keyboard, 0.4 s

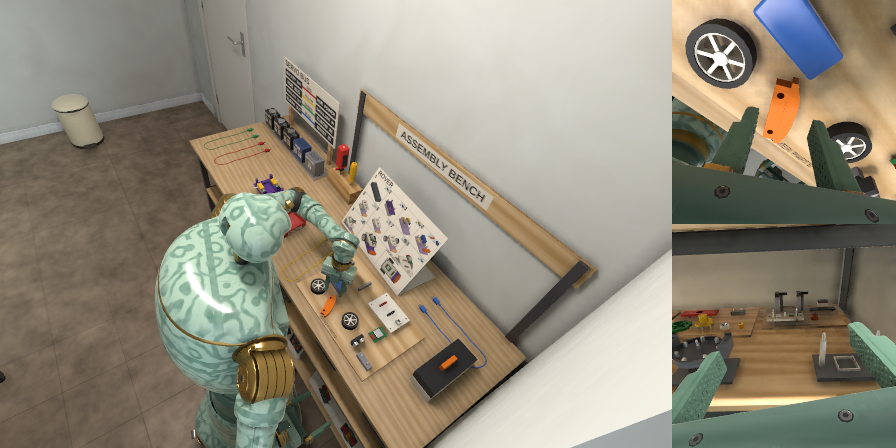R 56 1299 351, 82 7 56, 56 -19 -80, 110. L 94 1107 690, -10 97 -22, 92 1 -39, 45. Base. Camera 2033, 7 74 67, 100 -9 0

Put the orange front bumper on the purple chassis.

L> a1 f15 s5 e1
